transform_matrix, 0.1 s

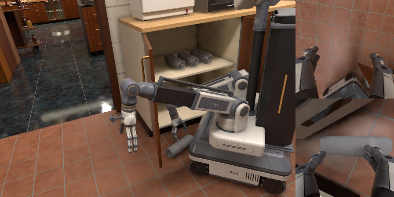R 395 4 134, -27 -3 -96, 36 93 -12, 96, tips 0 -57 145, 12 56 147, -12 56 147. L 439 635 541, 13 15 -98, 76 -65 0, 126, tips 0 74 145, 12 -73 147, -12 -73 146. Camera -29 1296 1142, 41 -79 -45, -91 -41 -9
right matrix: -0.895 0.357 -0.266 0.395 0.377 0.926 -0.025 0.004 0.238 -0.123 -0.964 0.134; gripper: 0.096; thumb: 0.000 -0.057 0.145; index: 0.012 0.056 0.147; middle: -0.012 0.056 0.147
left matrix: 0.632 0.764 0.131 0.439 0.748 -0.646 0.153 0.635 0.201 0.001 -0.980 0.541; gripper: 0.126; thumb: 0.000 0.074 0.145; index: 0.012 -0.073 0.147; middle: -0.012 -0.073 0.146

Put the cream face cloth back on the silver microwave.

right matrix: -0.835 0.494 -0.243 0.397 0.522 0.851 -0.062 0.011 0.176 -0.179 -0.968 0.135; thumb: 0.000 -0.057 0.146; middle: -0.012 0.055 0.146
left matrix: 0.632 0.764 0.130 0.439 0.748 -0.646 0.152 0.635 0.201 0.001 -0.980 0.541; thumb: 0.000 0.074 0.146; middle: -0.012 -0.072 0.146
